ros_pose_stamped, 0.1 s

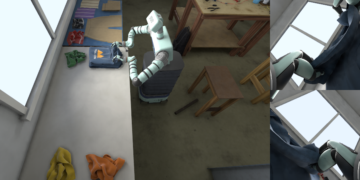R 575 -129 883, 80 2 -60, 60 0 80, 2, tips 5 25 103, 18 38 104, 4 42 107. L 568 77 884, 80 2 -60, -59 23 -77, 3, tips 22 -23 105, 18 -42 105, 3 -36 105. Base. Camera 507 1098 1932, -10 -52 -85, -99 10 6
right_pose: {position: {x: 0.5745, y: -0.1294, z: 0.8825}, orientation: {x: 0.631, y: 0.635, z: 0.322, w: 0.308}}
right_gripper: {position: 0.0023}
right_thumb: {thumb_x: 0.0052, thumb_y: 0.0251, thumb_z: 0.1032}
right_index: {index_x: 0.0178, index_y: 0.0378, index_z: 0.1040}
right_middle: {middle_x: 0.0035, middle_y: 0.0421, middle_z: 0.1072}
left_pose: {position: {x: 0.5675, y: 0.0774, z: 0.8837}, orientation: {x: -0.561, y: 0.698, z: -0.270, w: 0.354}}
left_gripper: {position: 0.0031}
left_thumb: {thumb_x: 0.0218, thumb_y: -0.0233, thumb_z: 0.1046}
left_index: {index_x: 0.0182, index_y: -0.0416, index_z: 0.1054}
left_middle: {middle_x: 0.0035, middle_y: -0.0363, middle_z: 0.1047}
base: {forward: 0.0000, left: 0.0000, turn_left: 0.000}

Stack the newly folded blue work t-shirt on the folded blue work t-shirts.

right_pose: {position: {x: 0.5620, y: -0.1295, z: 0.8702}, orientation: {x: 0.629, y: 0.634, z: 0.325, w: 0.311}}
right_gripper: {position: 0.0003}
right_thumb: {thumb_x: 0.0175, thumb_y: 0.0604, thumb_z: 0.0863}
right_index: {index_x: 0.0139, index_y: 0.0159, index_z: 0.0904}
right_middle: {middle_x: 0.0047, middle_y: 0.0258, middle_z: 0.0969}
left_pose: {position: {x: 0.5557, y: 0.0775, z: 0.8718}, orientation: {x: -0.559, y: 0.697, z: -0.273, w: 0.357}}
left_gripper: {position: 0.0000}
left_thumb: {thumb_x: 0.0180, thumb_y: -0.0610, thumb_z: 0.0860}
left_index: {index_x: 0.0137, index_y: -0.0163, index_z: 0.0899}
left_middle: {middle_x: 0.0052, middle_y: -0.0259, middle_z: 0.0979}
base: {forward: 0.0000, left: -0.0001, turn_left: 0.000}
